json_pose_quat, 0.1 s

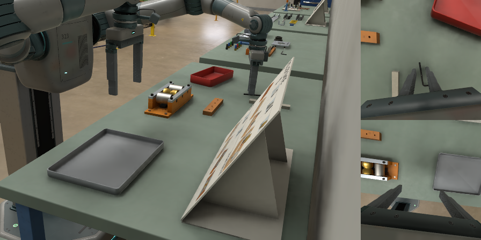R 473 -223 140, 0 0 -100, 0 -100 0, 128. L 751 289 22, 0 0 -100, -26 97 0, 32. Base. Camera 986 -1111 467, -33 86 -39, 93 38 5
{"right": {"position": [0.473, -0.223, 0.140], "rotation": [0.000, -1.000, 0.000, 0.001], "gripper": 0.128}, "left": {"position": [0.751, 0.289, 0.022], "rotation": [0.001, 0.131, -0.991, 0.000], "gripper": 0.032}, "base": [0.000, 0.000, 0.000]}

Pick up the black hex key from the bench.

{"left": {"position": [0.752, 0.288, 0.016]}}
